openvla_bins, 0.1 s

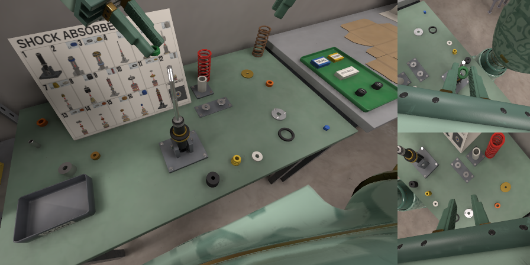R 195 -300 416, -34 49 80, 10 -83 55, 28. L -82 -152 297, 63 64 44, -43 76 -49, 21. Camera 544, 0 -55 -84

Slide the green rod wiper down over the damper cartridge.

128 128 128 128 128 128 66 134 130 127 128 128 128 45
